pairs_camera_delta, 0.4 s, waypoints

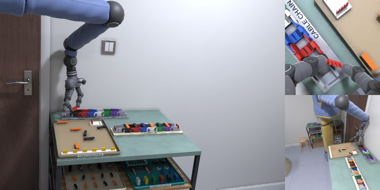R -395 62 1851, 7 97 23, -39 24 -89, 79, tips 0 -23 175, 15 127 155, -15 29 180. Base. Camera 717, 10 -95 -29

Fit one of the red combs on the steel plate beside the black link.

position x=-43 y=-9 z=+14 rotation rx=+4.4 ry=-34.8 rz=-11.9 grip=-14 thumb thumb_x=+0 thumb_y=+10 thumb_z=-4 index index_x=+0 index_y=+0 index_z=+0 middle middle_x=+0 middle_y=-15 middle_z=-4 | base forward=+0 left=+0 turn_left=+0.0
